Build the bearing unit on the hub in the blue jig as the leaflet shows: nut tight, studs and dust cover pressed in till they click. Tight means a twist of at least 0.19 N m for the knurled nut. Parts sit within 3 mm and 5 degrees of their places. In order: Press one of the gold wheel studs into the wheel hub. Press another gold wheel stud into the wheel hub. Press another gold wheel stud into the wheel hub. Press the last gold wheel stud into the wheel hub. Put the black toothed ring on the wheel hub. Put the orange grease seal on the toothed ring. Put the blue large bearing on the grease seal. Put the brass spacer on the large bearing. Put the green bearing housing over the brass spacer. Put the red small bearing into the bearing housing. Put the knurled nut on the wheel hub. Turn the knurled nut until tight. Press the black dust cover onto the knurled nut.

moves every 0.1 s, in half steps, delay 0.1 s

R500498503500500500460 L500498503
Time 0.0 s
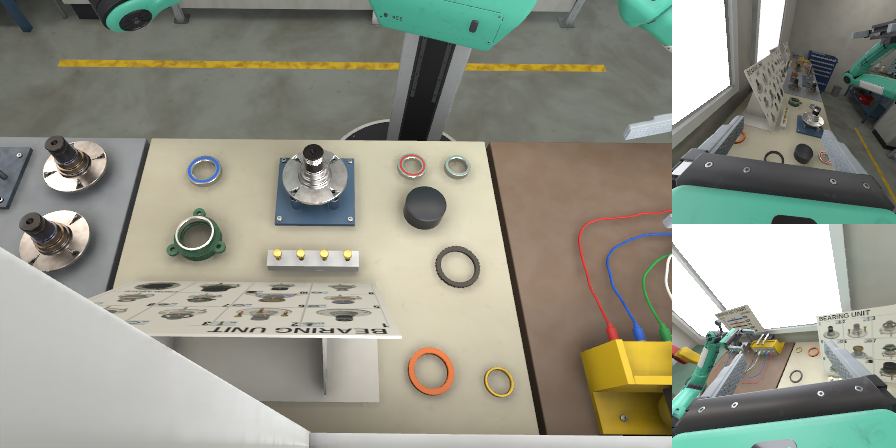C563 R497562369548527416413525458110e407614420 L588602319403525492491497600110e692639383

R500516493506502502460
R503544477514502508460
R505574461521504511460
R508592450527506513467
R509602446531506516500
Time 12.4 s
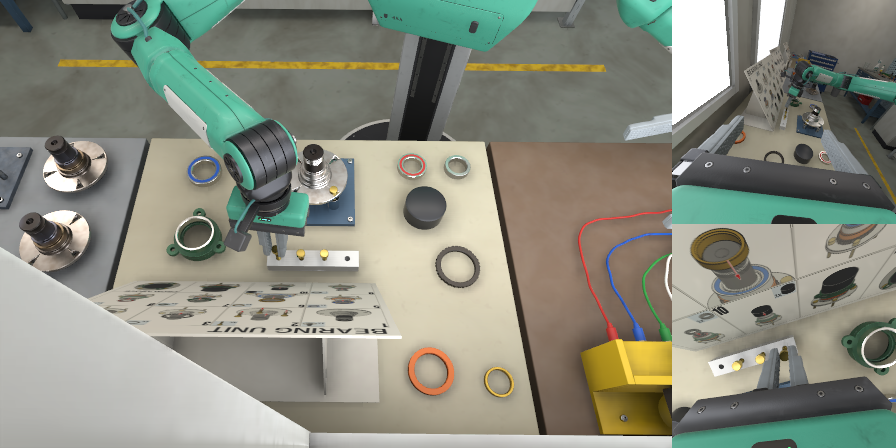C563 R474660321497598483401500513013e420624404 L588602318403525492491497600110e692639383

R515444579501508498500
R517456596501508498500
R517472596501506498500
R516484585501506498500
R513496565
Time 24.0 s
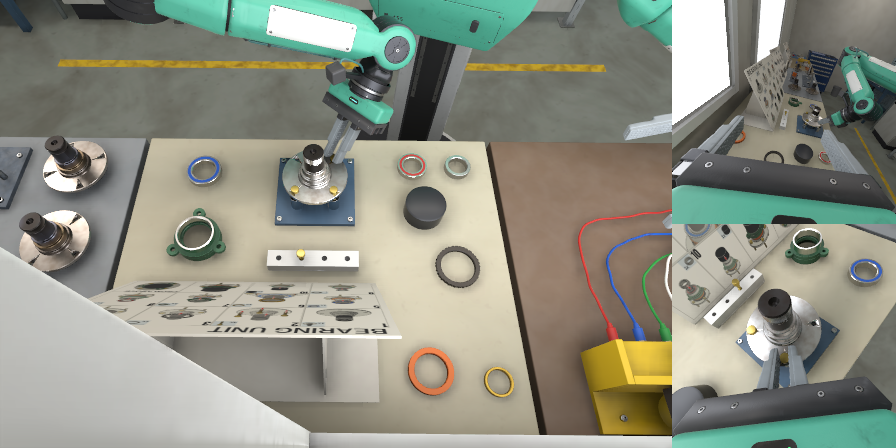C563 R497659367458577453426500567013e431588391 L588602319403525492491497600110e692639383

hold
R498500503500500500514
R498500503500500500511
hold
hold
hold
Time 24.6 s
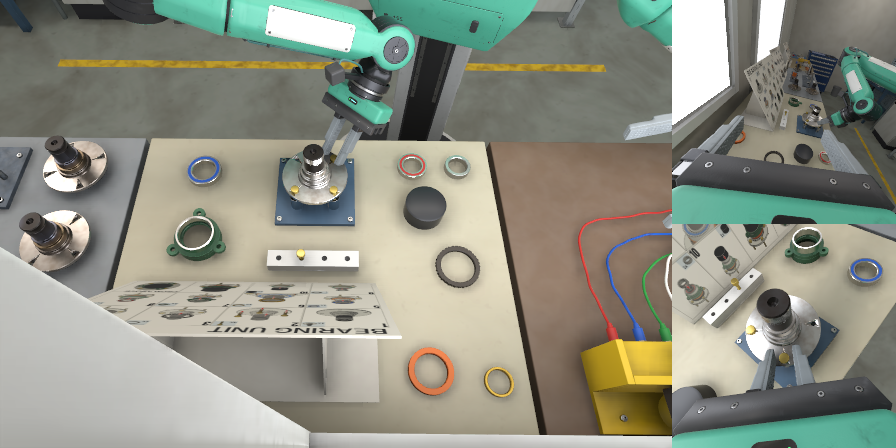C563 R496659367458578453426500567024e431588392 L588602319403525492491497600110e692639383

hold
R512484494500494500500
R522468481500484500500
R526462452500472500500
R520464425498462499500
R501472407498454499500e460474540
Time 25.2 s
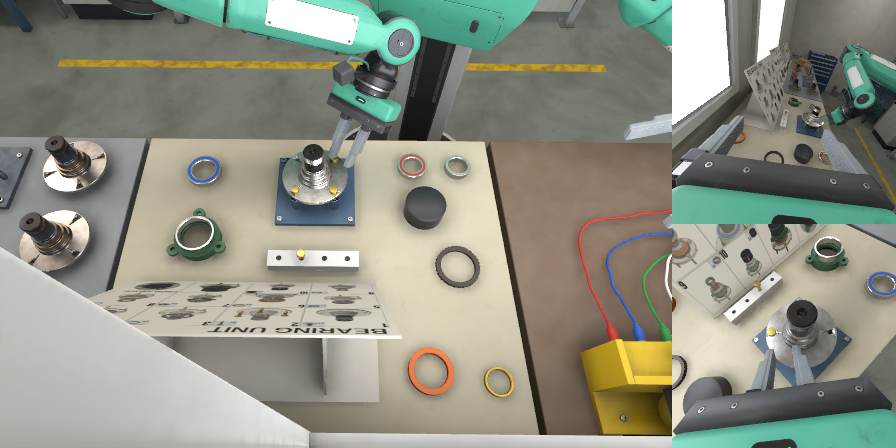C563 R501654360465578448417500556024e432584392 L589602319403524492491497600110e692639383

R481478407498454499500e452480549
R467486409498454499500e446496554
R460492411498454499500e445504556
R453498416498454499500e447510555
R451502422498454499500e454512550
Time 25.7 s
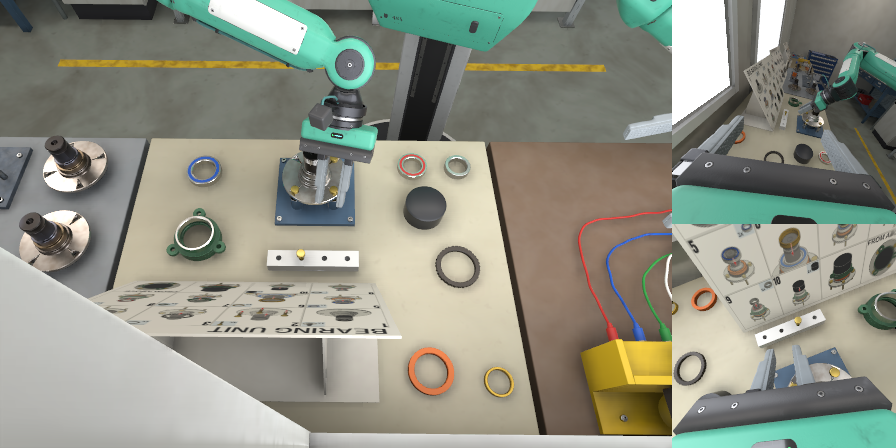C563 R495650335488578439402500519024e420580403 L588602319403525492491497600110e692639383

R453510434498460499500e465514539
R459514448498466499500e477514527
R468518466498474499500
R477518480498482499500
R486512495500490500500
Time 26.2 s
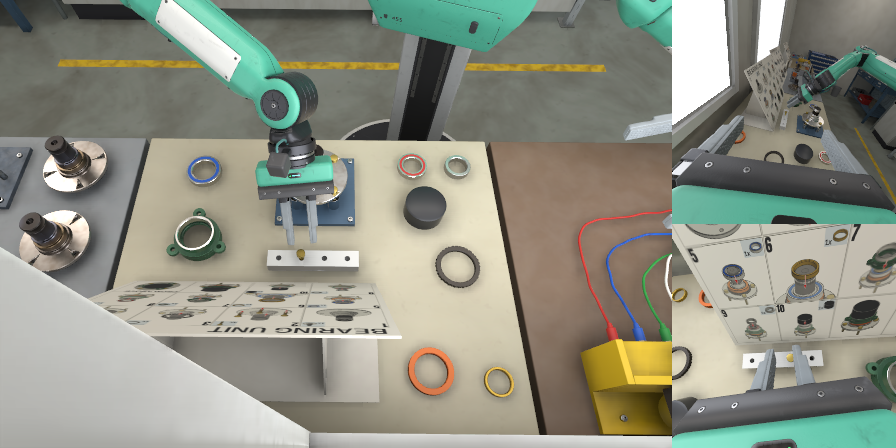C563 R485653321508578438401500488024e412583413 L588602319403525492491497600110e692639383

hold
hold
hold
hold
R500518500498500499504
R500534500
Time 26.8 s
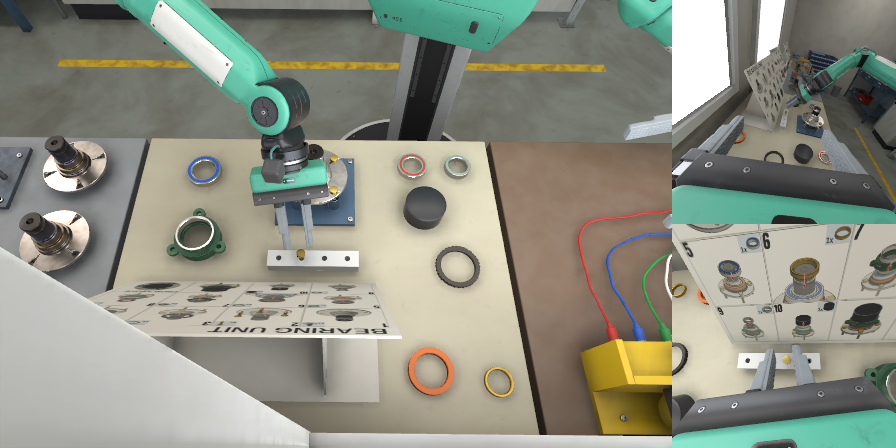C563 R484654320509578438401500485025e411584414 L588602319403525492491497600110e692639383

R500540500
R500532500e507514488
R500526503e504512491
R499516504
R499508504
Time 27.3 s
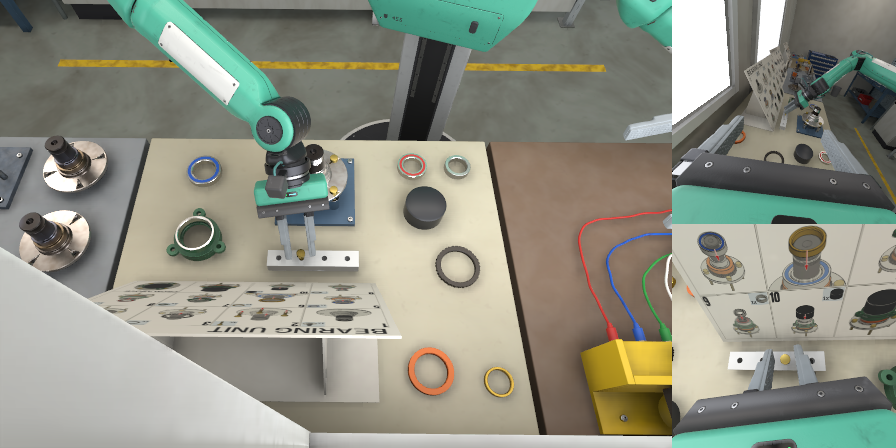C563 R484663320510578438401500485028e412589412 L588602319403525492491497600110e692639383

hold
hold
hold
R500498503500500500478
hold
R498496503
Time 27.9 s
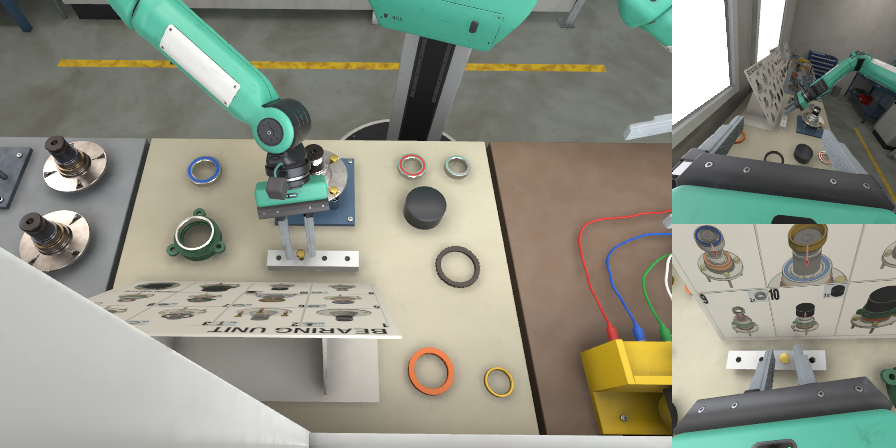C563 R484664320510578438401500485016e412590411 L588602319403525492491497600110e692639383

hold
hold
hold
R500480503
R495458504
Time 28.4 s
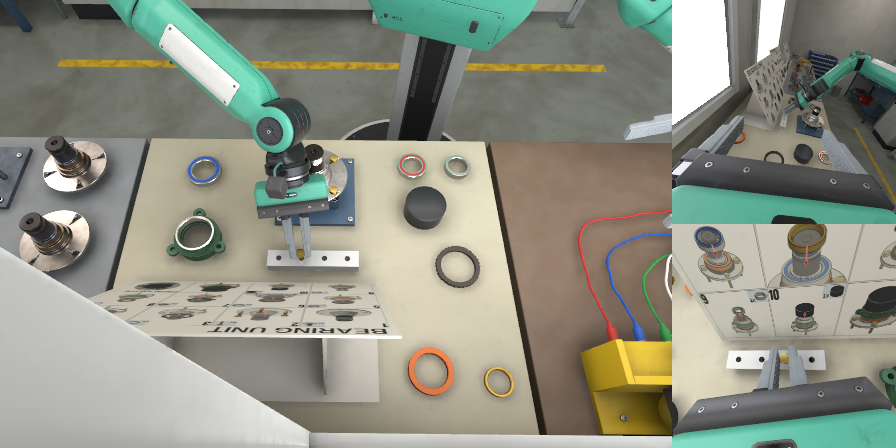C563 R484664320510578438401500485013e412590412 L588602319403525492491497600110e692639383

R474444511500492500500
R453442525500484500500e471460558
R447448555500476500500e458464584
R458454584500472500500e453476600
R475466602500470500500e454492606
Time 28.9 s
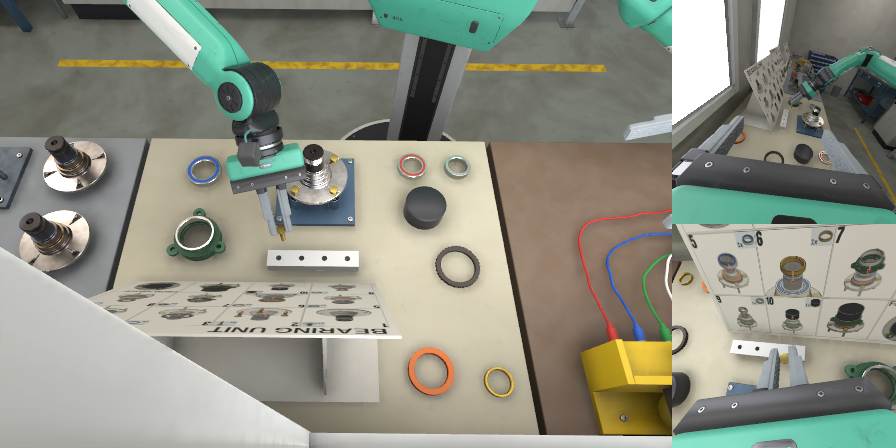C563 R476651328517578440404500473013e406582424 L588602319403525492491497600110e692639383

R492476610500470500500e463500600
R505484612500472500500e470506595
R515490612501472498500e478510589
R523498601501474498500
R528504585500476500500
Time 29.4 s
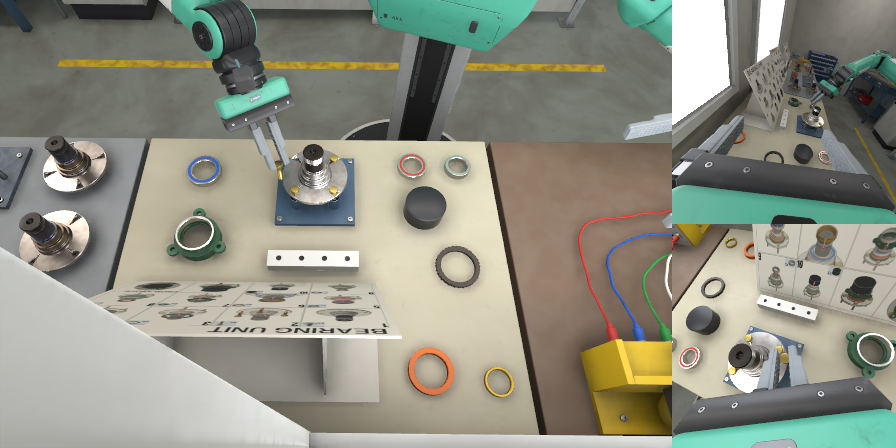C563 R475646356532577446414500449013e397582451 L588602319403525492491497600110e692639383

R529506560502482501500
R526508538503488500500
R517506518
R508502506500496500500
hold
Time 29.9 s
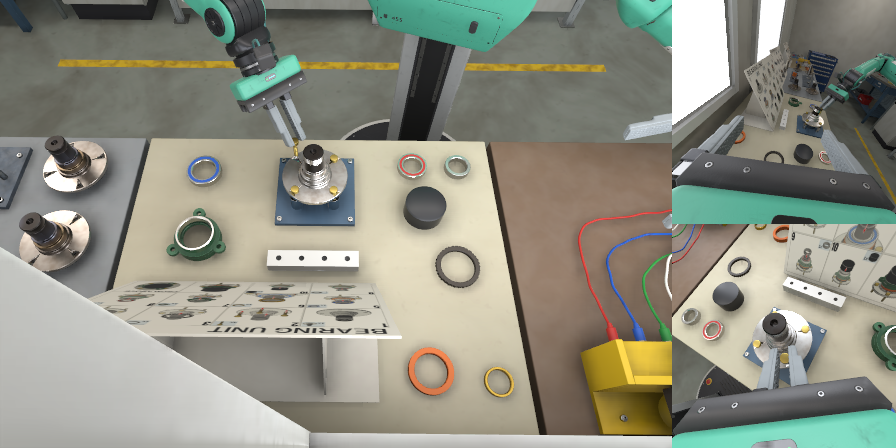C563 R481648367538578450420500439013e395585458 L588602319403525492491497600110e692639382

hold
R499506502
R499512502
R499512502
R499510502
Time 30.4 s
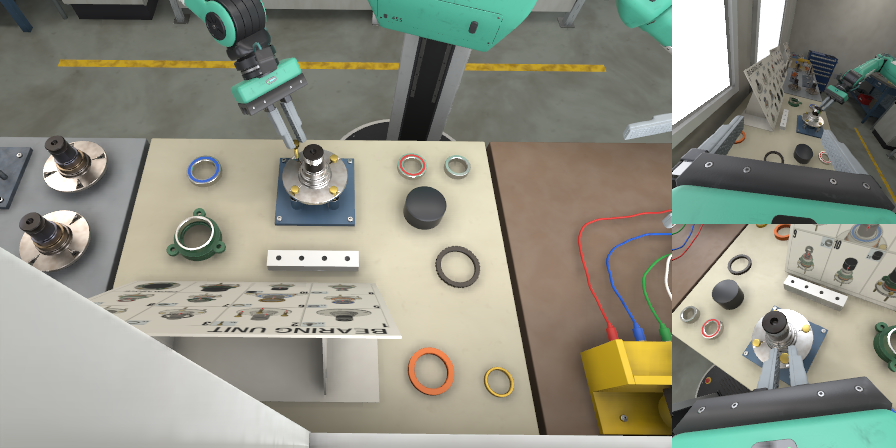C563 R481649367539578451421500439013e395586457 L588602319403525492491497600110e692639382

R500508503
R500508503
Re502494494
hold
hold
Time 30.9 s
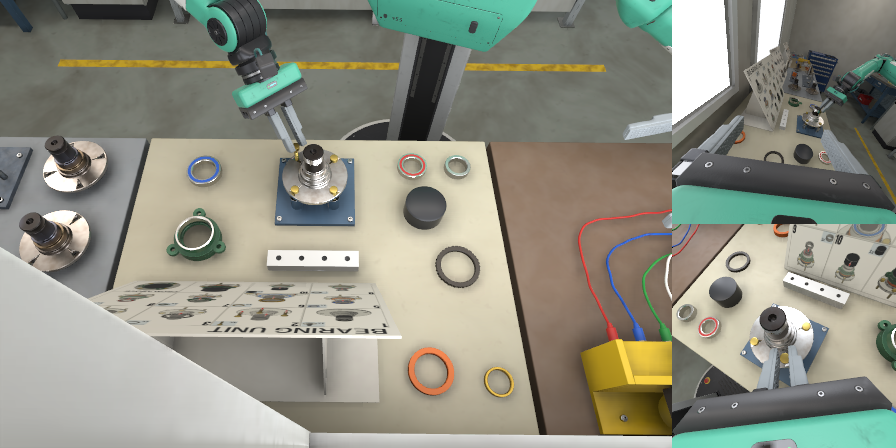C563 R481651366539578451421500439013e395586457 L588602319403525492491497600110e692639382

hold
R499512502
R499524502
R500532503
R500532503
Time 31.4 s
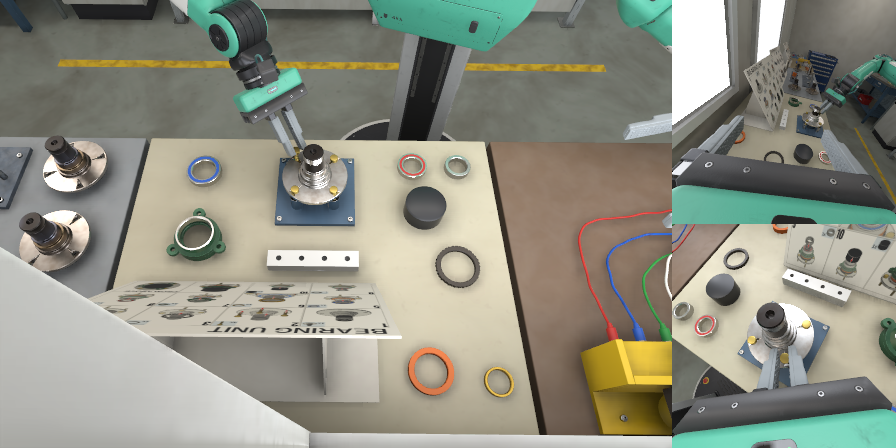C563 R481654366538578451421500439013e395587456 L588602319403525492491497600110e692639383

R500526503
R500516503
R500510503
hold
R500502503
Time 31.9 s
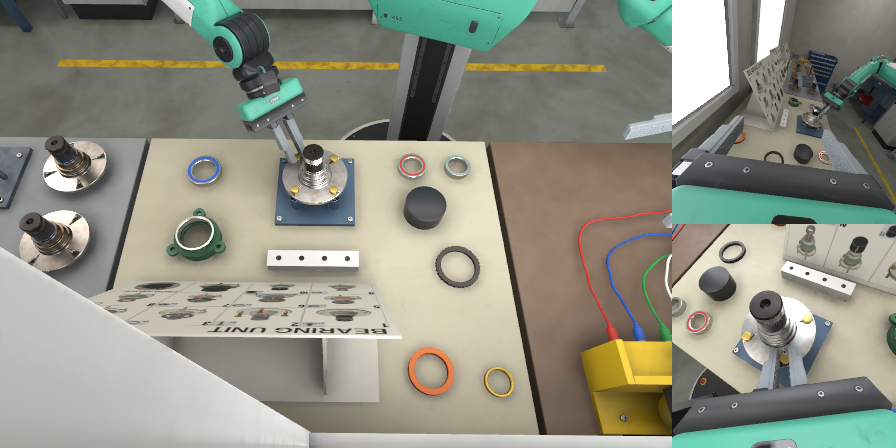C563 R481660366539578450421500439013e395590455 L588602319403525492491497600110e692639383

R500498503
hold
hold
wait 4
R502496504
hold
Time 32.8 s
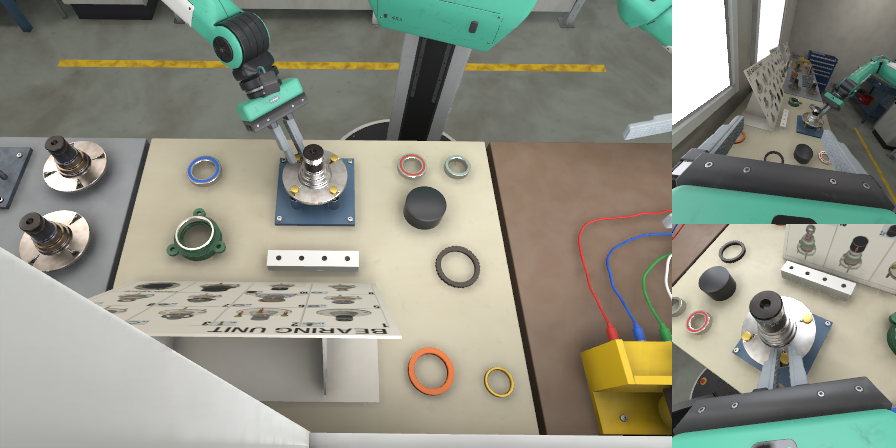C563 R481660366538578450421500439013e395590455 L588602319403525492491497600110e692639383

hold
R500496503500500500515
R500496503500500500511
hold
R500500503
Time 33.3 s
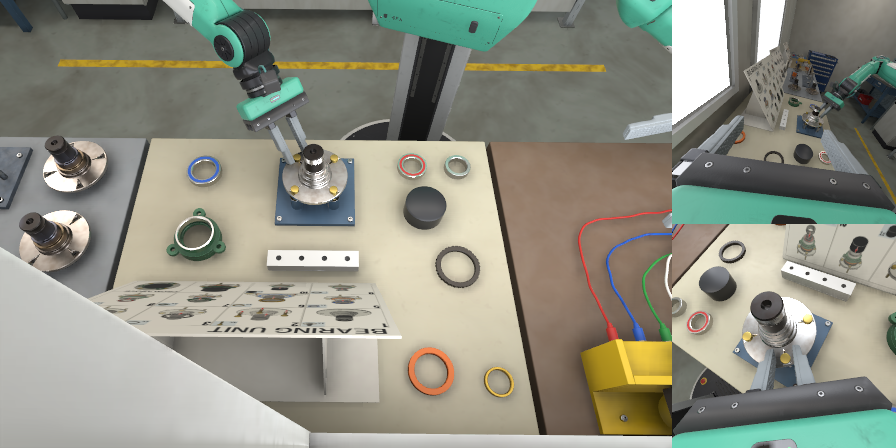C563 R481659367538578450421500439024e395590454 L588602319403525492491497600110e692639383

hold
hold
hold
R505478494500502500540
R515458481500504500540e508472473
R539456462500506500540e517462435
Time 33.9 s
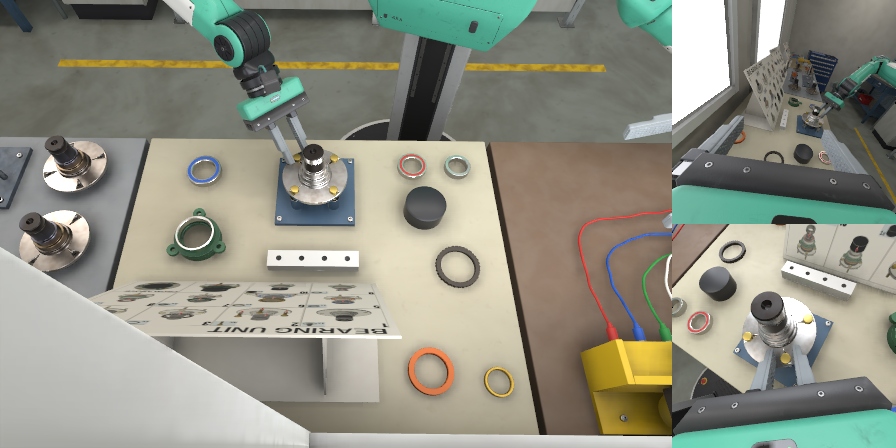C563 R482658366538578450420500439034e395589454 L588602319403525492491497600110e692639383

R565468449502506501540e532466396
R579480442502508501532e542474379
R585488442502510501500e553482375
R587494443500510500500e560490379
R586498447500508500500e566494387
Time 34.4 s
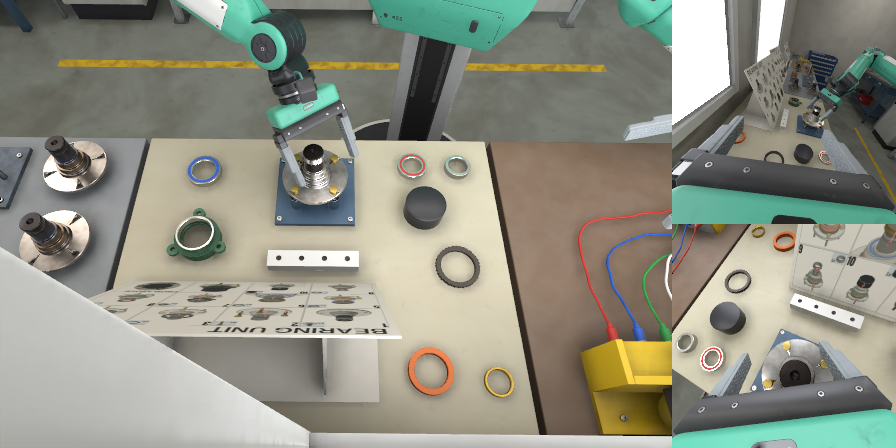C563 R498651353534579449417500445097e403581429 L588602318403525492491497600110e692639383

R586500447500508500500
R586502447502508501500
R589508447502510501500e583508402
R587508448499510502500e585506412
R586512450499508502500e586510420
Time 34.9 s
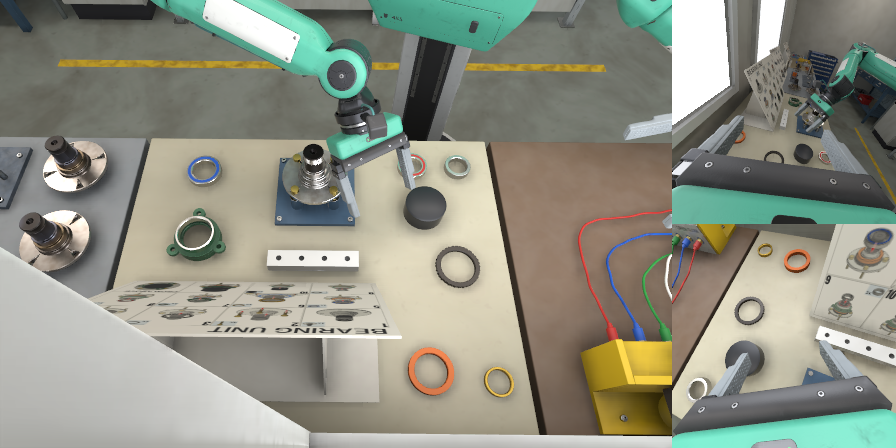C563 R521651338529580448412501452097e422581401 L588602319403525492491497600110e692639383

R586512450500508500500e589514427
R585518449500510500500e592520432
R582520452500510500500e591522441
R573522458500508500500e582524452
R558524467500506500500e568524464
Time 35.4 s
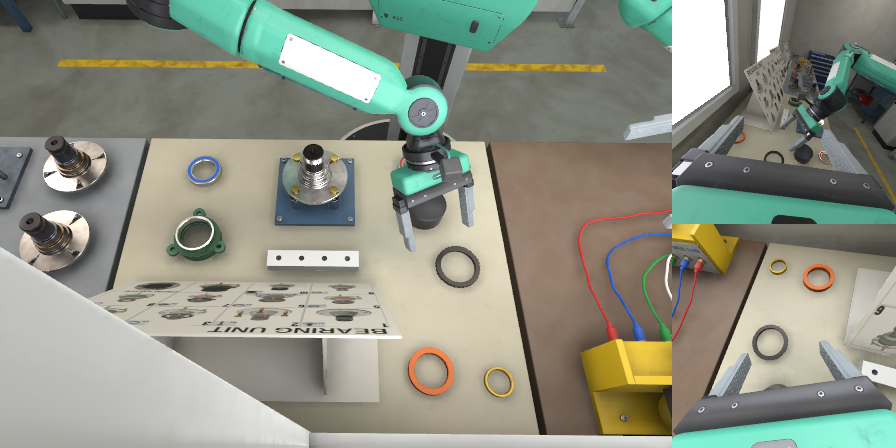C563 R544656324524581446409500459097e446584382 L588602319403525492491497600110e692638383

R540526478
R523524487500504500500
R508514496
hold
hold
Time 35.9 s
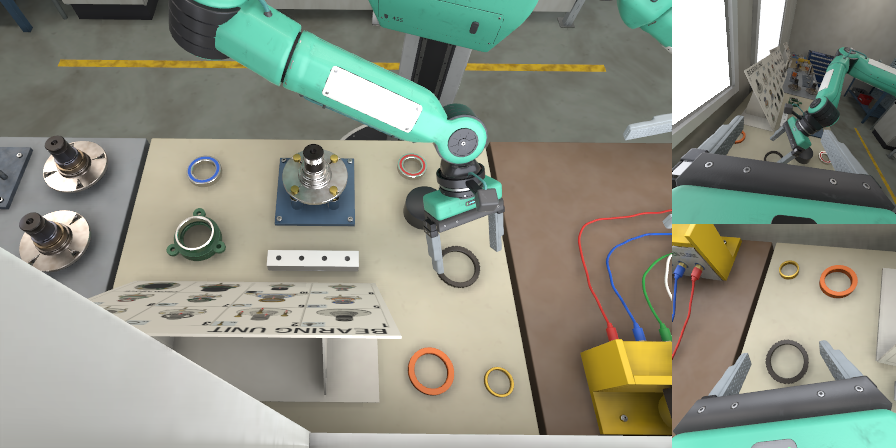C563 R554662318522581446407500463097e457590376 L588602319403525492491497600110e692638382

hold
R499498502
hold
hold
R499498502
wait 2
R498498503
hold
R498510503
R499532504
R501546506
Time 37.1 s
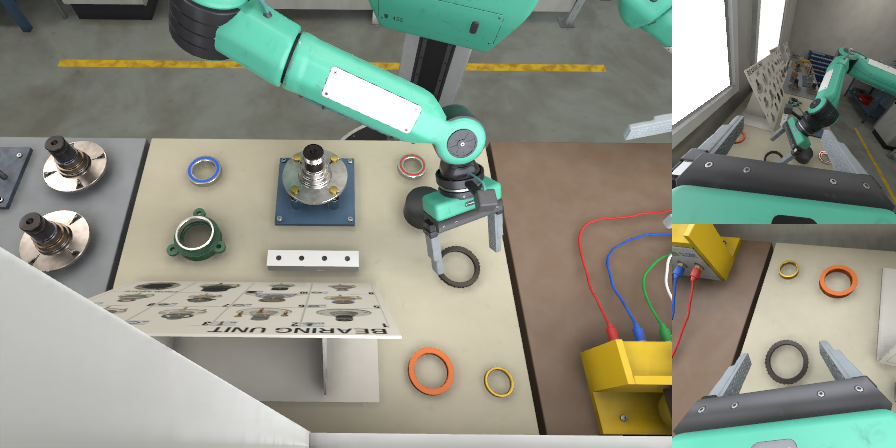C563 R553663318522581446407500463097e457590376 L588602319403525492491497600110e692639383

R499546504
R499536504e505520496
R499526504
R500514503
hold
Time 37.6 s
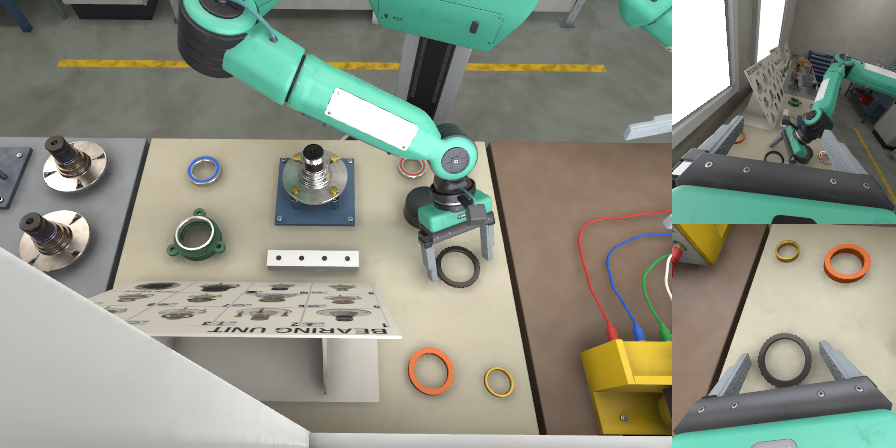C563 R554673318522581446407500463097e458597375 L588602319403525492491497600110e692638383

R499498502
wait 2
R499498504499498502468
hold
R500498503498500499500
hold
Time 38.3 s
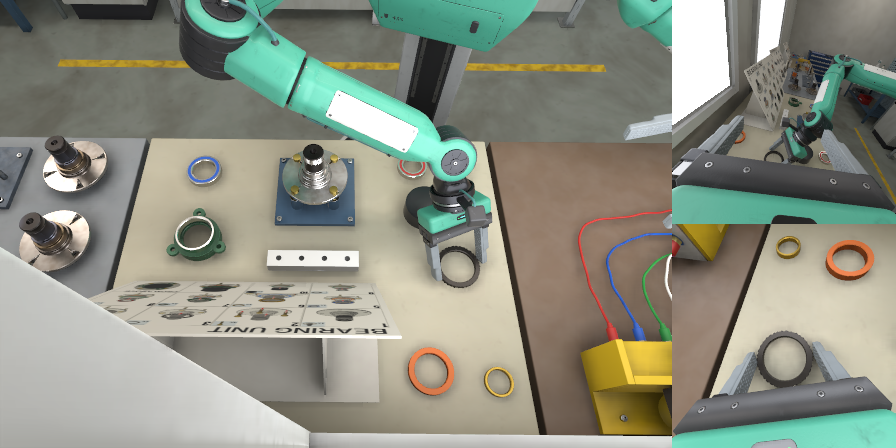C563 R554674319522581446407499462075e458597375 L588602319403525492491497600110e692638383

hold
R498498503500500500500
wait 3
R484476511
R466452522500502500500
R443438535500504500500e444454527
